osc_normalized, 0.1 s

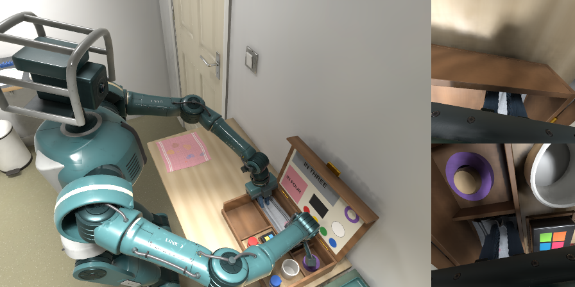R 590 -261 28, 10 23 -97, -98 -17 -14, 14. L 563 -87 27, 17 -18 -97, 98 16 14, 14. Base. Camera 212 -627 944, 20 69 -70, 96 -27 0

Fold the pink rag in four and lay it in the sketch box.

[0.000, 0.000, 0.050, 0.000, 0.000, 0.000, 0.74, 0.001, -0.002, 0.049, 0.000, 0.000, 0.000, 0.75, 0.000, 0.000, 0.000]
